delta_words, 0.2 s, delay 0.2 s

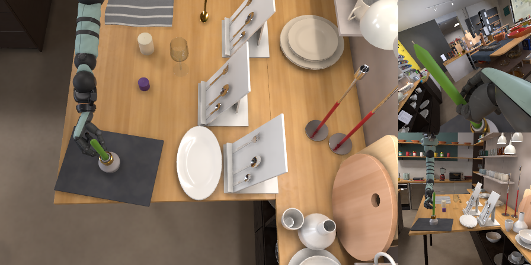R -339 1213 411, 61 46 -64, -71 -4 -70, 12, tips 16 32 124, 22 60 125, 5 58 125, -12 43 56, -28 40 51. Base. Camera 1387, 0 93 37, 100 0 0

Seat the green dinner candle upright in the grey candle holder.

R left 6 down 8 away 6 tipnear 3 tipright 3 close 12t503530487i499484493m500486493r500500500l500500500 B500500500
